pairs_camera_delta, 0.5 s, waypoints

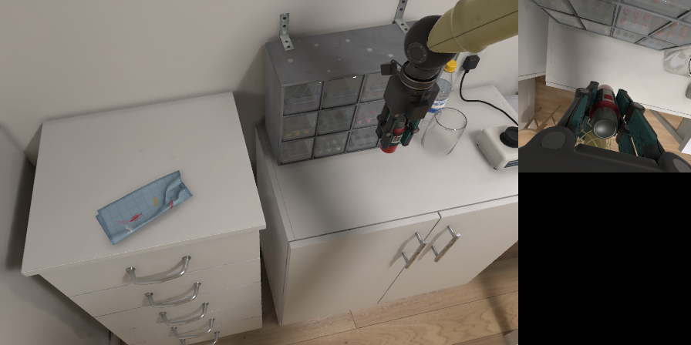R 290 -84 847, 0 58 82, 99 -13 9, 32. Camera 892, -1 -58 -81

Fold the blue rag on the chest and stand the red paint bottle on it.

position x=-120 y=+18 z=-15 rotation rx=-0.1 ry=+0.0 rz=+0.0 grip=-8
